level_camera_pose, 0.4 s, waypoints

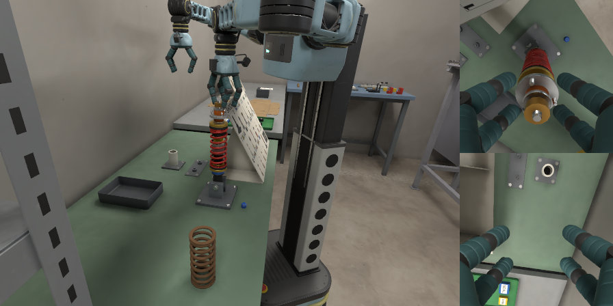R -189 112 1087, 0 100 0, -100 0 2, 50, tips 19 -33 131, 19 33 131, -19 33 131, -19 -33 131. L -12 172 785, 0 100 0, 57 0 -82, 38, tips 18 27 131, 19 -27 131, -19 -25 130, -19 26 130. Base. Camera 511, 1 40 92, 100 -3 0
R453528522500600500400500502050t500500500i500500500m500500500r500500500 L497543446500600500557500418038t500500500i500500500m500500500r500500500 B500500500

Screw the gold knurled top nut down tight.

Rt500500499 L497543447500600500568500427038i500499500m500498500r500501501
